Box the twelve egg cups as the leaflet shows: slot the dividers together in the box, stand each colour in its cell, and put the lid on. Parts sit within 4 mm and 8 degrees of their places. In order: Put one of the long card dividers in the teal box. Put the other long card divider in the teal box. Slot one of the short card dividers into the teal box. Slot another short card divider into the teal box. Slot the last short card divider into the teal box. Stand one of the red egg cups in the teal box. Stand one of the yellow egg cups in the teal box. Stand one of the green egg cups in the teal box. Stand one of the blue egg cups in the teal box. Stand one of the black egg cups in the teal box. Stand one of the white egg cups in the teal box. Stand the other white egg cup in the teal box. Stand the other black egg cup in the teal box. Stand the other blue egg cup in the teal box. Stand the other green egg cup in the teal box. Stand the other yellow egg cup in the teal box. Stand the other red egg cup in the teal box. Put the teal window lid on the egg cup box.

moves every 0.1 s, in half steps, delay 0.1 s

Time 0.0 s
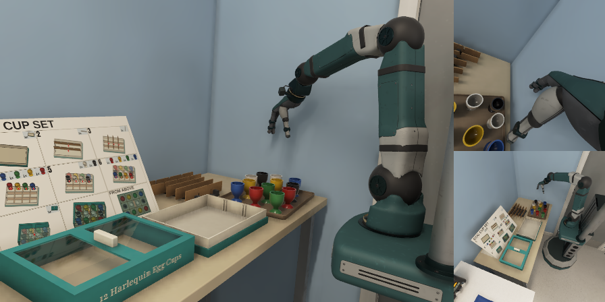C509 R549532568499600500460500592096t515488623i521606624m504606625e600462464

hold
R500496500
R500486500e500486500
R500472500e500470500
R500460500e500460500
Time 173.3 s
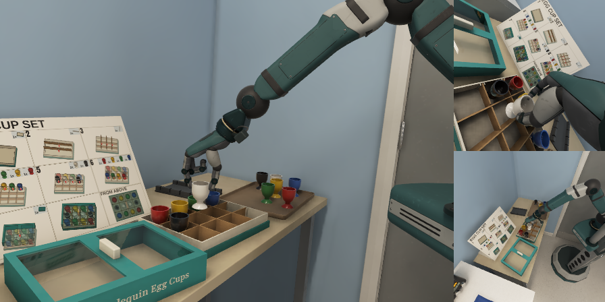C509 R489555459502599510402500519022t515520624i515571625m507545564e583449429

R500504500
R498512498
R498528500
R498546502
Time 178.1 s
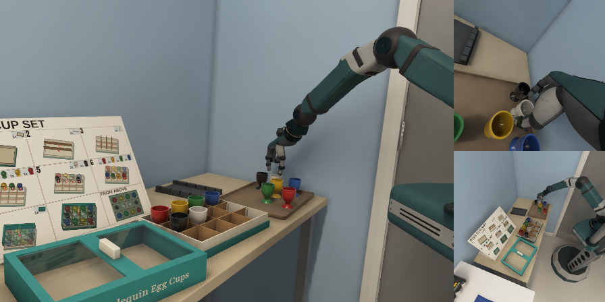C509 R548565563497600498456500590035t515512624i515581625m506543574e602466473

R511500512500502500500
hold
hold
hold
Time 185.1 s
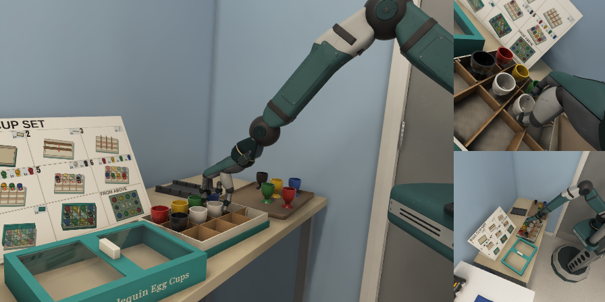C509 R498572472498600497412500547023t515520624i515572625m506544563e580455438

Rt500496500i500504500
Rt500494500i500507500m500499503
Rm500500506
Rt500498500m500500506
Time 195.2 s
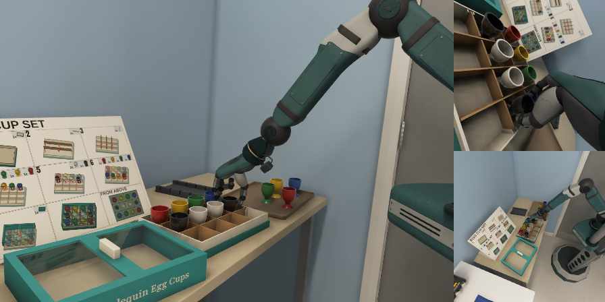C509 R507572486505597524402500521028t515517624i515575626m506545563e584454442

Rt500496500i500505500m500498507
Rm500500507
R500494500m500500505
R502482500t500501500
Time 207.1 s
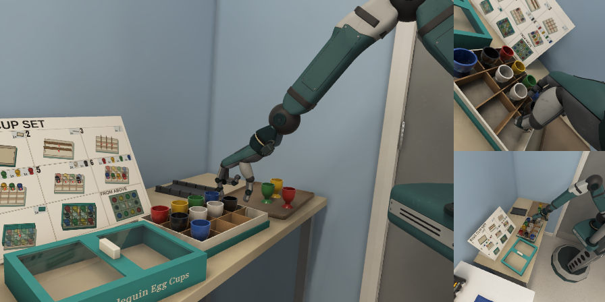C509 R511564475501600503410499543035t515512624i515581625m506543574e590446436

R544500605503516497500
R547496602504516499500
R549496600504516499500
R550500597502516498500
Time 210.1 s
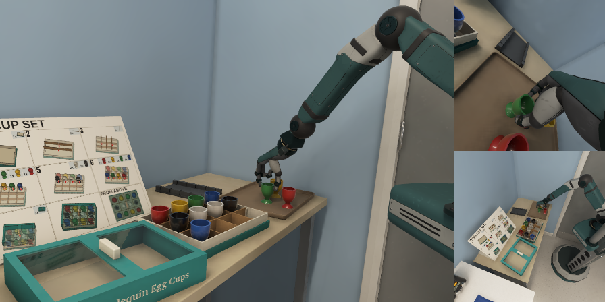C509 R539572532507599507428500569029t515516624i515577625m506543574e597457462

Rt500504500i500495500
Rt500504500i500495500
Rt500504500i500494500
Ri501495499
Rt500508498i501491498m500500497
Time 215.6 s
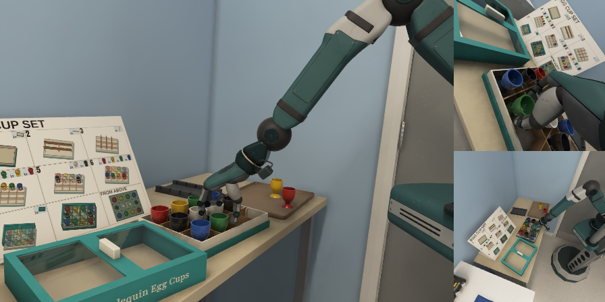C509 R501572449502599510401500515035t515512624i515581625m507543570e582450428

R502482500m500500503
R506468507
R511458520500504500500
R520466543500508500500
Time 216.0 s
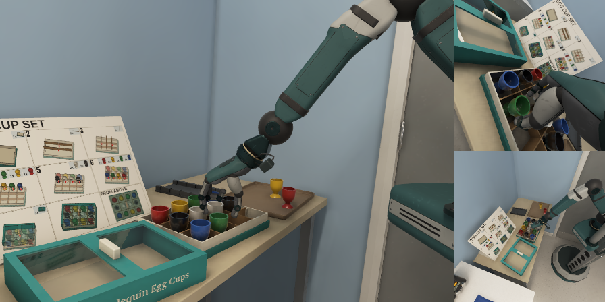C509 R502567450502599511401500516035t515512624i515581625m507543574e584448427

R529482567502512500500
R538494586502516500500
R540498598502518500500
R543500603502520500500
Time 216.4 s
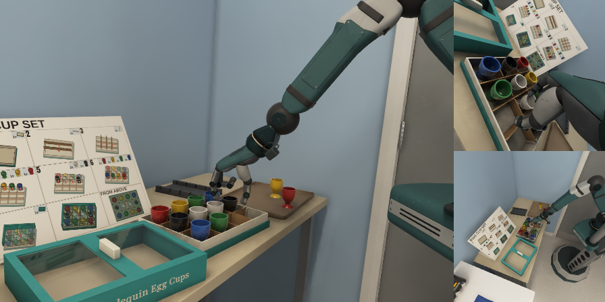C509 R508564465503599511403500526035t515512624i515581625m507543574e589445431

R548502604502520500500
R550504604502520500500
R550504604502520500500
R547504602502518498500
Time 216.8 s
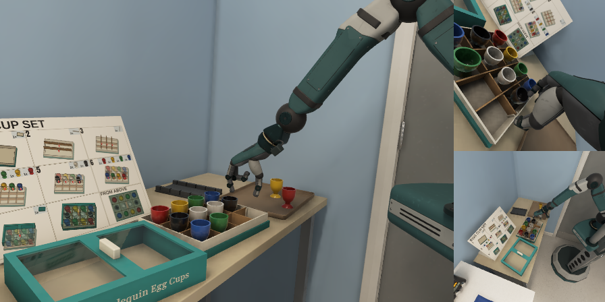C509 R519564489505599512409500542035t515512624i515581625m507543574e593446441

R548502604502518498500
R550500604504518499500
R552496603504518499500
R553496601502518500500
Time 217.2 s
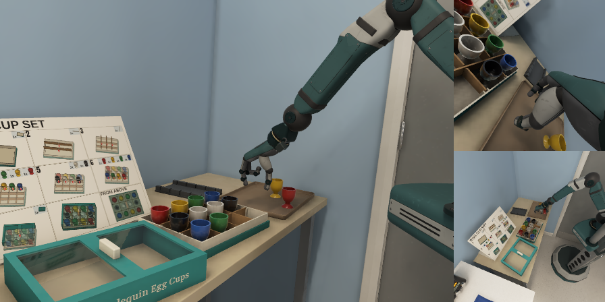C509 R528564508507599512415500552035t515512624i515581625m507543574e595448448

R553500599502518500500
R551502599504516499500
R551500599503514497500
R548498598502514498500
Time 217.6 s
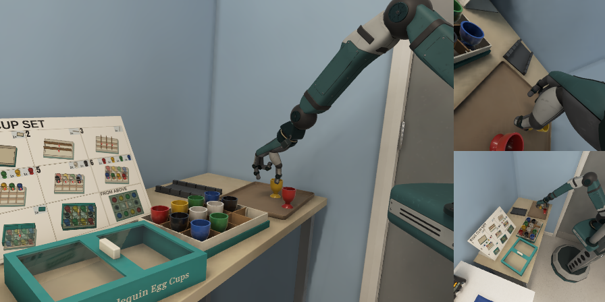C509 R539564531510599512423500563035t515512624i515581625m507543574e600452459

R545498592502514500500
R538498578502512500500
R527498556502508500500
R515500531
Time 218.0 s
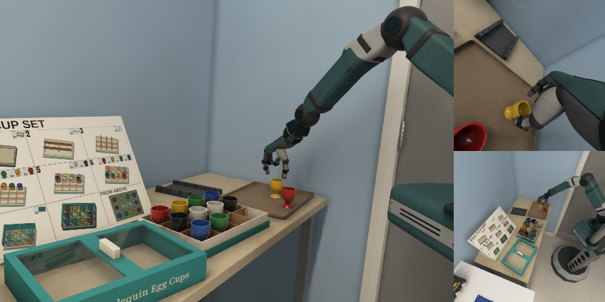C509 R547564547512599511428501570035t515512624i515581625m507543574e602457466

hold
hold
hold
R500508502
R500516502
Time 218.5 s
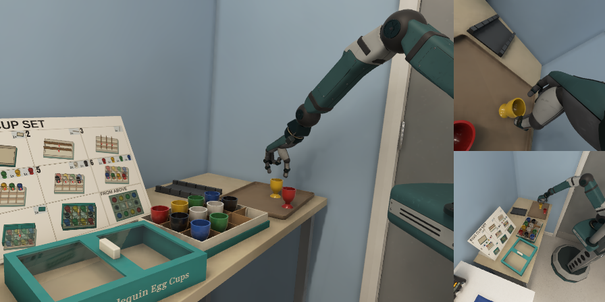C509 R548564549512599512429500570035t515512624i515581625m507543574e602458466

R500526502
R500530502
R502526500
R502520500
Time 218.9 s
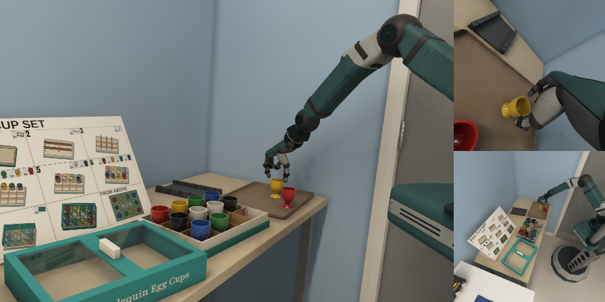C509 R548570550512599512429500570035t515512624i515581625m507543574e601461469

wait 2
R500500500
hold
Rt500505500i500495500
hold
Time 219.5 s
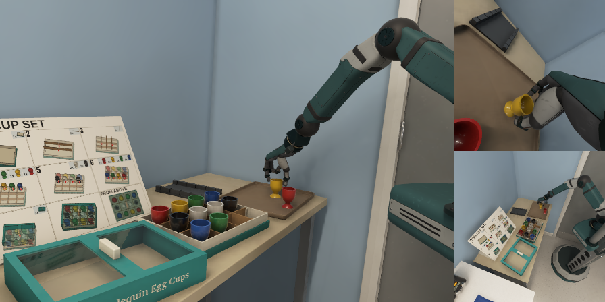C509 R548572550512598512429500570034t515513624i515581625m507543574e601462469

Ri500495500
Rt500504500i500495500
Rt500504500i500495500
Rt500504500i500495500
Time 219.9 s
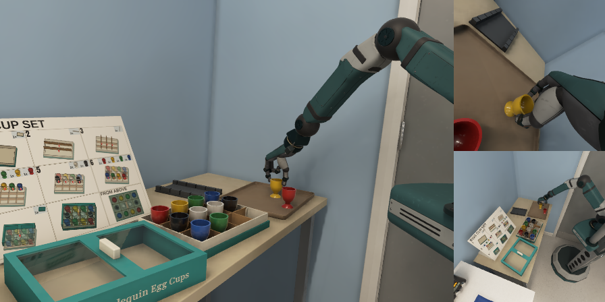C509 R548572550512598512429500570027t515517624i515575625m507543574e601462469

Rt499500500i499500500
Rt500504499i500496499
Rt500509498i501491498m500500497
Rt501513497i502487497
R500498500t501512498m500500497
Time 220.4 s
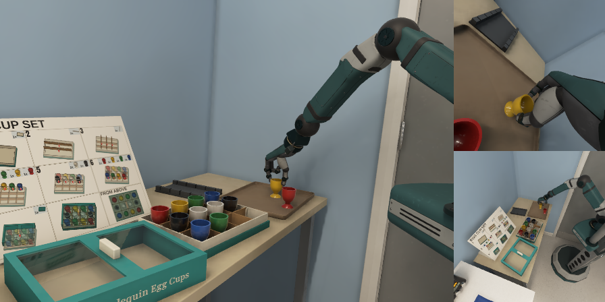C509 R548572549512598512429500570023t515520624i515572625m507543573e601462469

R500486500t501512498i501487498m500500497
R500470500m500500497
R502448500m500500497
R499432496m500500497
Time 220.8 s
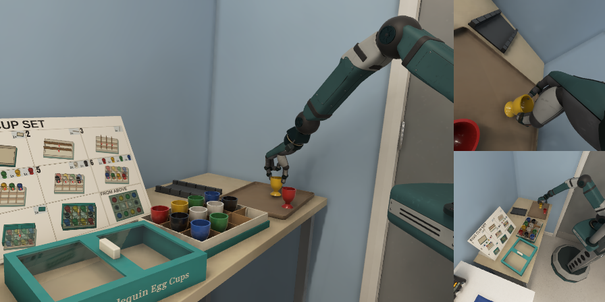C509 R548569550512598512429500570022t515520624i515571625m507543569e601460468

R491434477500496500500
R482446455500492500500t501513498m500500497
R470466431500488500500
R460484413500486500500
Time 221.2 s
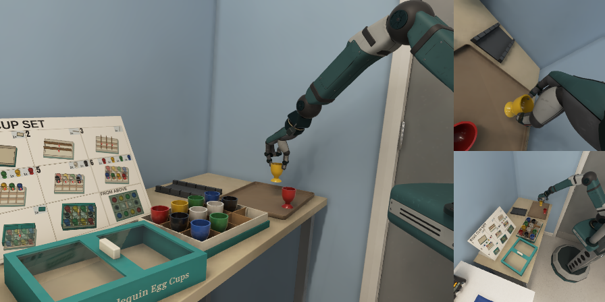C509 R546556545512598513427500568022t515520624i515571625m507543566e604452461

R454498402498484500500m500501498
R452504396498482500500
R453506392500480500500
R455504391500478500500
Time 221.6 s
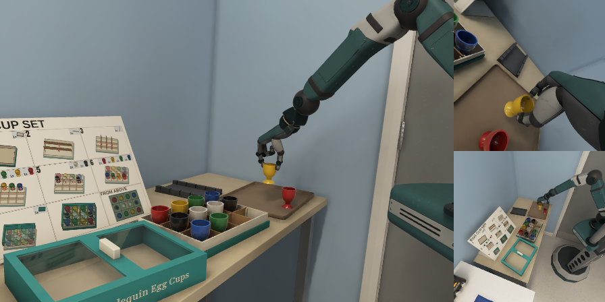C509 R536554522510598515418499557022t515520624i515571625m507544563e602445449

R454500393498478498500
R452500396498480498500
R453502392498478500500
R452502388500478500500
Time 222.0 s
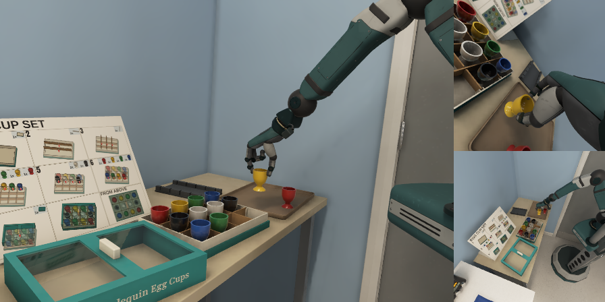C509 R528555503508598516411500545022t515520624i515571625m507544563e600442443

R450500386498476500500
R448500387498476500500
R451500392498478500500
R457500401498480500500
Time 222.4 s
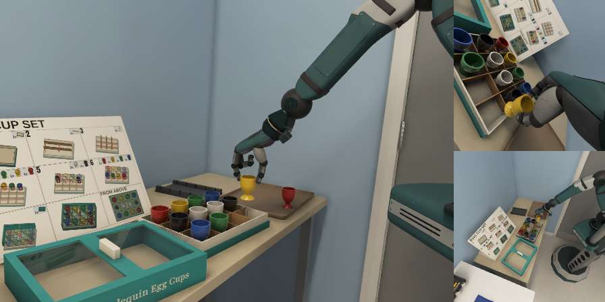C509 R518555479505598517404500529022t515520624i515571625m507544563e598440434

R471500425500484500500
R483502451500490500500
R490500475
R495500489
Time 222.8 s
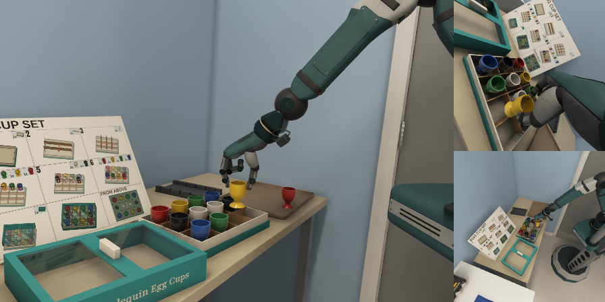C509 R511555464503598517402500517022t515520624i515571625m507544563e596440429

R499500496500500500500
hold
hold
R500508500
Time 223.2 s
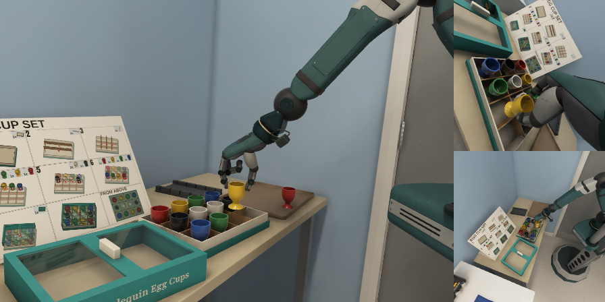C509 R511555463503598517401500517022t515520624i515571625m507544563e596440429

R500520502
R502538502
R502552500
R502556500
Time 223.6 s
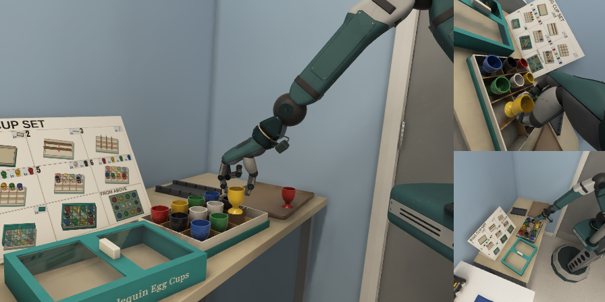C509 R511561463503598517401500517022t515520624i515571625m507544563e591443431

R502550500
R502534500
R502522498
R500512498
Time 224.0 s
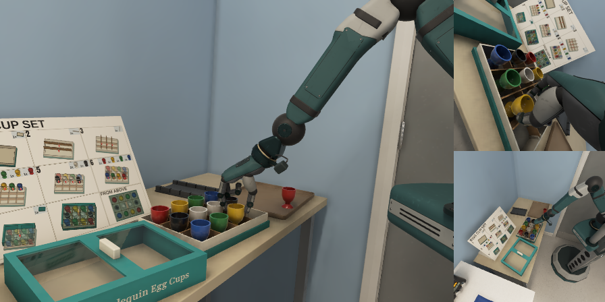C509 R511570463503598517401500517022t515520624i515571625m507544563e587447432

R500506500
hold
hold
hold
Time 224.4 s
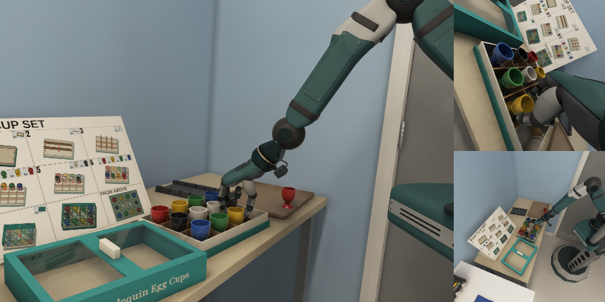C509 R511572462503598517401500517025t515519624i514573626m507544563e586448433

Rt500506499i501493499
Rt500501500i500500501
Rt500498500i500502500
Rt500496500i500504500
Rt500491500i500509499m500499503
Ri500509499m500500506
Rt500496500i500505500m500498507
Rm500500506
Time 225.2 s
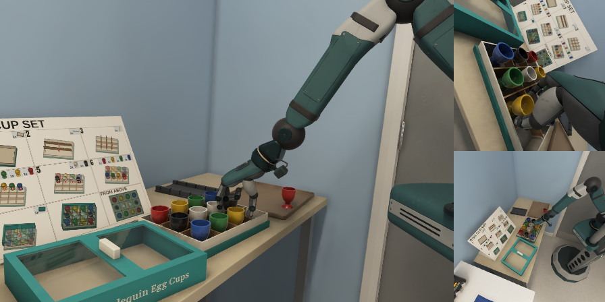C509 R511572462503598517401500517036t515511624i515582625m507543568e586448433

R500494500m500500505
R498482498m500501504
R503470505
R512460516500504500500
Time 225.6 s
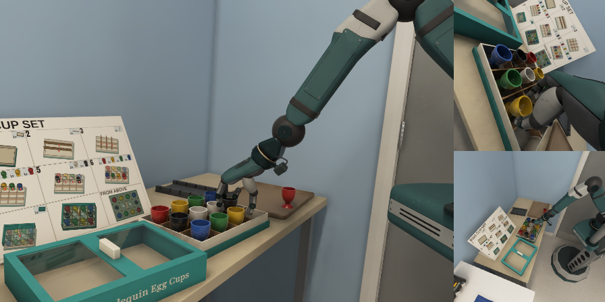C509 R511568463503598517401500517036t515512624i514582626m507544574e588446432

R529466537500508500500
R546480559502514500500
R558494575502518500500
R562500585502520500500
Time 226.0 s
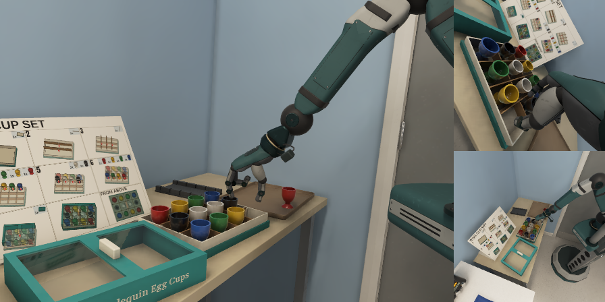C509 R520564474505598517403500526036t515512624i515581626m507544574e595442435

R565502588502522500500
R563502590502522500500
R564500592502520498500
R566500592502520498500
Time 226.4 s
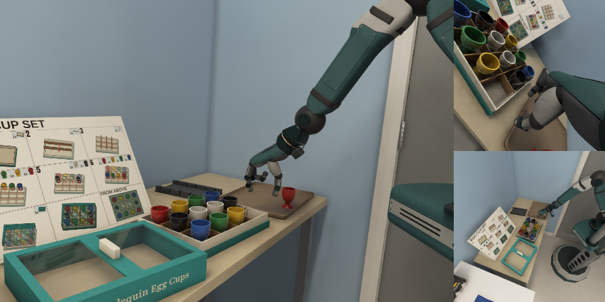C509 R531564490507598517408500539036t515512624i515581626m507544574e598442440

R566500592502522500500
R568500593502522500500
R567500592502520498500
R562500585502518498500
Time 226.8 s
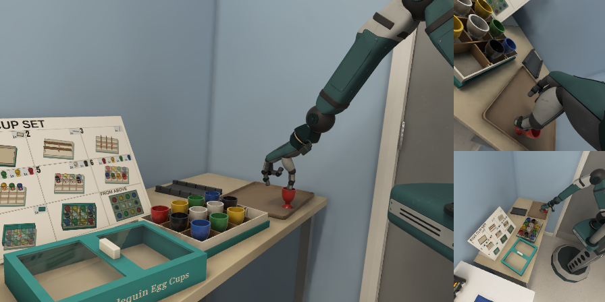C509 R547564511511598516416500555036t515512624i515581626m507544574e604443448

R552500568502514500500
R535498548502510500500
R521498528502506500500
hold
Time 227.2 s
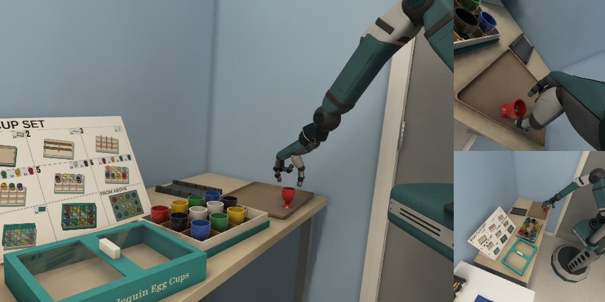C509 R554564521513598516421500561036t515512624i515581626m507544574e606444452

R505500505
R502500502
hold
R500504500
